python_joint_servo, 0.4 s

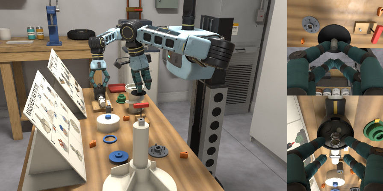R joints 93 39 -96 95 -81 76 55, 495 -102 105, 0 21 -98, -100 -1 0, 32, tips 18 -24 131, 19 24 131, -19 23 131, -19 -24 131. L joints 127 71 -111 112 -66 108 -49, 372 319 230, -21 0 -98, 0 -100 0, 7, tips 19 10 130, 19 -14 131, -19 -7 130, -19 4 130. Torso joints 623. Base. Camera 636 1230 568, -26 -89 -37, -96 27 2
right.servo_j([1.630, 0.677, -1.672, 1.666, -1.413, 1.328, 0.959])
right.gripper.move(0.032)
right.move_thumb(0.018, -0.024, 0.131)
right.move_index(0.019, 0.024, 0.131)
right.move_middle(-0.019, 0.023, 0.131)
right.move_ring(-0.019, -0.024, 0.131)
left.servo_j([2.213, 1.245, -1.930, 1.948, -1.158, 1.891, -0.848])
left.gripper.move(0.007)
left.move_thumb(0.019, 0.010, 0.130)
left.move_index(0.019, -0.014, 0.131)
left.move_middle(-0.019, -0.007, 0.130)
left.move_ring(-0.019, 0.004, 0.130)
torso.move(0.623)
base.move(0.000, 0.000, 0.000)

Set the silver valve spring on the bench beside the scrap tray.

right.gripper.move(0.020)
right.move_thumb(0.018, -0.017, 0.131)
right.move_index(0.019, 0.018, 0.131)
right.move_middle(-0.019, 0.018, 0.131)
right.move_ring(-0.019, -0.019, 0.131)
left.gripper.move(0.000)
left.move_thumb(0.019, 0.004, 0.128)
left.move_index(0.019, -0.004, 0.127)
left.move_middle(-0.019, 0.001, 0.126)
left.move_ring(-0.019, -0.004, 0.126)
